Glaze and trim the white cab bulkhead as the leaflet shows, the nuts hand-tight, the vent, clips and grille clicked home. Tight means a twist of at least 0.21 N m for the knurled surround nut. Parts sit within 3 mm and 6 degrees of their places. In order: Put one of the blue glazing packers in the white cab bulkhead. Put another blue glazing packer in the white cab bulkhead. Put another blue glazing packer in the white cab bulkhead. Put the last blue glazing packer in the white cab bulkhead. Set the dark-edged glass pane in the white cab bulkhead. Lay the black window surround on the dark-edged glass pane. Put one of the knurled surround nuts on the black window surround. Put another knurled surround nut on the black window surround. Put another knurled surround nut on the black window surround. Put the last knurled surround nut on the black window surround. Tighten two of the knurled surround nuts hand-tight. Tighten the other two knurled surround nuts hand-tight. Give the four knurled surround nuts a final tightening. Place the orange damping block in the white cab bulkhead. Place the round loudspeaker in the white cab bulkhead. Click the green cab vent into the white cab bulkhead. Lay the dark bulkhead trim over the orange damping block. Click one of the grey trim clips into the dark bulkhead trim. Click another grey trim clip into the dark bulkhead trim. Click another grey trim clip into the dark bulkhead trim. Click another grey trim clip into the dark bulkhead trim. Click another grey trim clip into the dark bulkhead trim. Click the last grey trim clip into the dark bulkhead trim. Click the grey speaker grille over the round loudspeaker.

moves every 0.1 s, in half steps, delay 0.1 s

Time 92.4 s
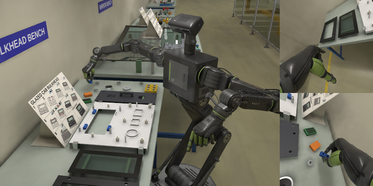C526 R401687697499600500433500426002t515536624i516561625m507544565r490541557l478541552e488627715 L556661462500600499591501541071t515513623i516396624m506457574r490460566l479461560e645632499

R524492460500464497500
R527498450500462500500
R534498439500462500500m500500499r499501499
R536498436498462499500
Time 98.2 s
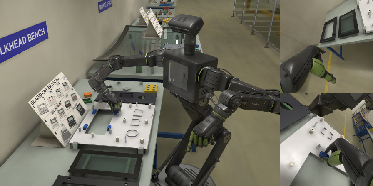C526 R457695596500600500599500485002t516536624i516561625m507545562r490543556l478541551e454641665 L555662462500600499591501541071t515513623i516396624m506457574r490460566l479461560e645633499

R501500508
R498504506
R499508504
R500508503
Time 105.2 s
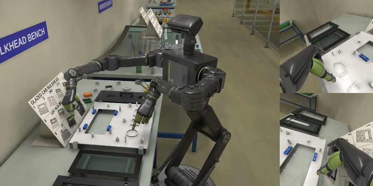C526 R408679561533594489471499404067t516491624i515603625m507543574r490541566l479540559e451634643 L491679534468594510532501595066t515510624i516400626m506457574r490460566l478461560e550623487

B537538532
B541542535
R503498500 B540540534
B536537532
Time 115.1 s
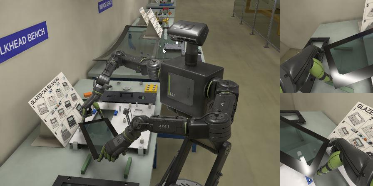C526 R430684552516594470411501455065t515490624i514598626m507543574r490541566l479540559e462629652 L463684476485594530590500545067t508508623i515395624m506457574r490460566l478461560e564627445

R526496507497504500500i507493502 L477492517502510501500
R526496507499504502500i507493502 L477492517502510501500
R526494504499504502500i507493502 L480494517502508501500
R523494501497502500500i507493502 L482494518503506503500t515498501
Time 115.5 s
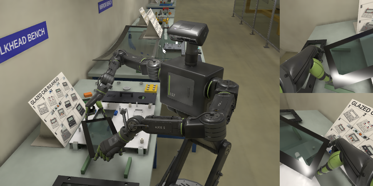C526 R433684555513594469407500462064t515490624i515596626m507543574r490541566l479540559e465628655 L459684476488594531593500537067t507508623i515395624m506457574r490460566l478461560e560628447

R518494497498500499500 L486492517503504503500i501497498
Ri508493502
R512494489 L497494513t516499501
hold
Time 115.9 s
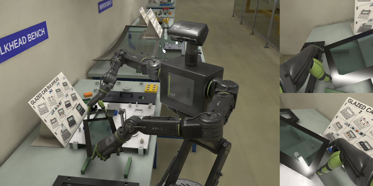C526 R435684557512594468405501467064t515490624i515595626m507543574r490541566l479540559e466628656 L456684477489594531595501532066t507507623i515395624m506457574r490460566l478461560e558629448

Ri508495501
Lt517499501
L498494514503498500500 B500500498
B500500495
B500500492
Lt517499501 B500500490
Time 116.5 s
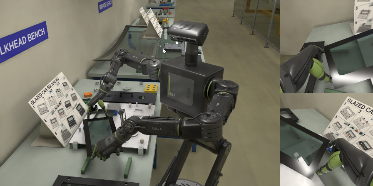C526 R435684558512594468405501468064t515490624i516596626m507543574r490541566l479540559e466628657 L456684478489594532595500532067t507507623i515395624m506457574r490460566l478461560e558629448

Ri507494502 Li502496498 B500500488
B500500486
Ri507493502 Lt518499501 B500500485
B501500484
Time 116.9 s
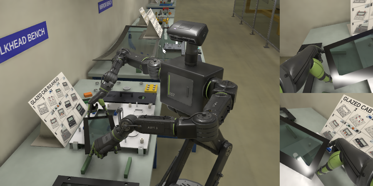C526 R435684563511594468404501472064t515490624i516596626m507543574r490541566l479540559e470628660 L453684482490594532596500528067t507508623i515395624m506457574r490460566l478461560e553629448

Li501496498 B501500484
Ri507494501 B500501483
Ri507495501 B500501484
Li501495498 B500500484
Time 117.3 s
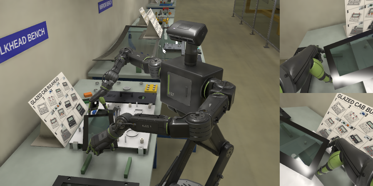C526 R435684569509594467403501476064t515490624i516595627m507543574r490541566l479540559e475628664 L448684487492594532597500524067t507508623i515395624m506457574r490460566l478461560e548629448

R512494486 B500500485
B500500487
Li501496498 B500500489
Ri507494502 Li501496498 B500500491
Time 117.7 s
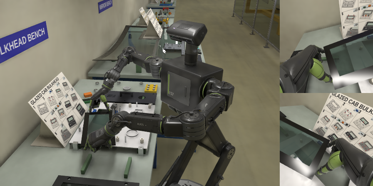C526 R435684575508594467402501481064t515490624i516596626m507543574r490541566l479540559e479628668 L445684492493594533598500519068t508508623i515395624m506457574r490460566l478461560e543629449

Ri507493502 Li501496498 B500500493
B500500496
hold
B500500498
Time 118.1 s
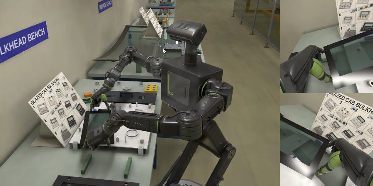C526 R435684577507594467401501483064t515490624i515596626m507543574r490541566l479540559e481628670 L444684495494594533599500517068t507508623i515395624m506457574r490460566l478461560e540629450

Ri506493502 B500500496
B501500494
Ri506494501 B501500491
B500500489
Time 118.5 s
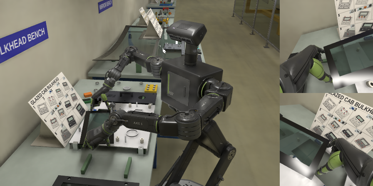C526 R436684579506594467401501484064t515490624i515596627m507543574r490541566l479540559e482628671 L443684496494594533599500516068t507508623i515395624m506457574r490460566l478461560e539629450

Ri507496501 B500500487
Lt517498501 B500500485
B500500484
Ri507494502 B500500484
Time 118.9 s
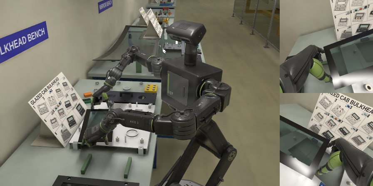C526 R436684584505594467401501488064t515490624i515597626m507543574r490541566l479540559e487628674 L440684501496594533599500512068t508508623i515395624m506457574r490460566l478461560e534629451

Li501495498 B500500483
Ri507493502 B500501484
B500501484
Li501496498 B500500486
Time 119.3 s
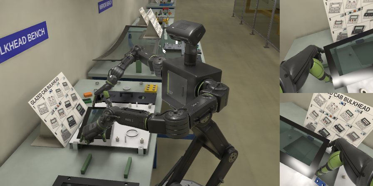C526 R437684590504594466400501493065t515490624i515597626m507543574r490541566l479540559e492628678 L437684507497594533600500507067t508508623i515394624m506457574r490460566l478461560e529629452

B501500487
B501500489
Ri507494501 Li501496498 B500500491
Li501496498 B500500494
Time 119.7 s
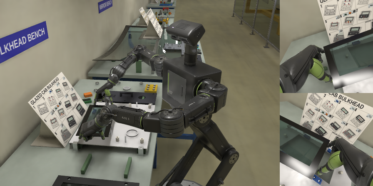C526 R438684595502594466400501497064t515490624i515597626m507543574r490541566l479540559e497628680 L435684512499594533600500503067t508508623i515394624m506457574r490460566l478461560e524629454

Li501496498 B500500496
Li501497498
Ri507494502 B500500498
Ri507493502 B500500496
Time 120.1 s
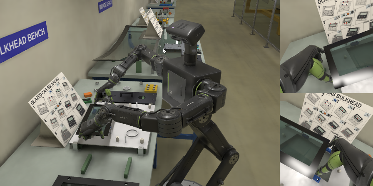C526 R439684596502594466400501498064t515490624i515596626m507543574r490541566l479540559e498628681 L434684514499594533600500502067t508508623i515395624m506457574r490460566l478461560e523629454

Li501496498 B500500493
Ri507492502 B500500490
B500500488
B500500487
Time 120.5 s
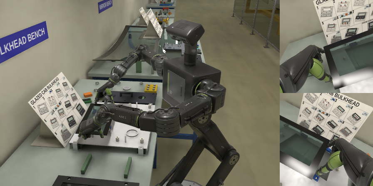C526 R439684599501594466400501500064t515490624i515596626m507543574r490541566l479540559e501628682 L433684516500594533600500500067t508508623i515395624m506457574r490460566l478461560e520629455

B500500485
B500500484
Li501496498 B500500484
Li501496498 B501500484
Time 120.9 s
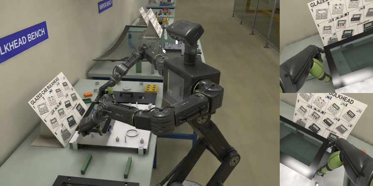C526 R441684604499594466400501505064t515490624i515595626m507543574r490541566l479540559e506628685 L431684522501594533600500495067t508508623i515395624m506457574r490460566l478461560e516629457

Li501496498 B501500484
Li501496498 B500501484
Li501496498 B500501485
B500500487
